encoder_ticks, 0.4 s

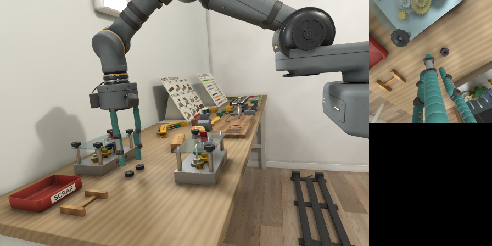R joints -9 0 50 81 -16 58 -14, 651 99 858, 0 0 -100, 14 -99 0, 44. Torso joints 743. Base. Camera 268 638 1062, 35 -92 -19, -94 -34 -8
1941,2046,2616,2965,1871,2706,1891,44,743,0,0,2048

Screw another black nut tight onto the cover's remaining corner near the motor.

1940,2050,2656,2965,1885,2658,1911,44,743,0,0,2048
